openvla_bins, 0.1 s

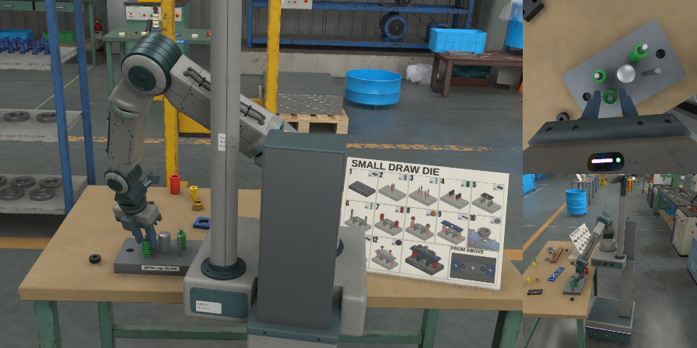R -299 173 1532, 12 76 63, 89 19 -40, 34. Base. Camera 809, 3 -93 -37

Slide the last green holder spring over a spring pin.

129 117 124 128 128 128 79 128 128 128
